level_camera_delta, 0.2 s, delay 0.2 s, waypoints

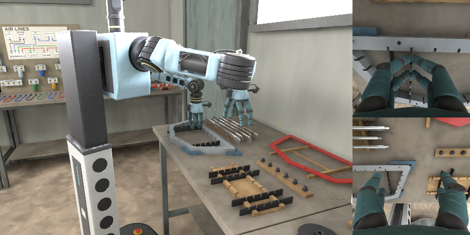R 244 304 974, 0 100 0, 31 0 -95, 112, tips 19 -66 131, 19 66 131, -19 66 131, -19 -67 131. L 94 435 1267, -2 100 2, 32 3 -95, 0, tips 19 7 130, 19 -7 131, -19 -8 131, -19 6 130. Base. Camera 467, -1 29 96, 100 2 0

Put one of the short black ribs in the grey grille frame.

R500501499501500500499t500500500i500500500m500500500r500500500 L502508500500500500500t500484492i500530480m500532478r500471479 B500500499
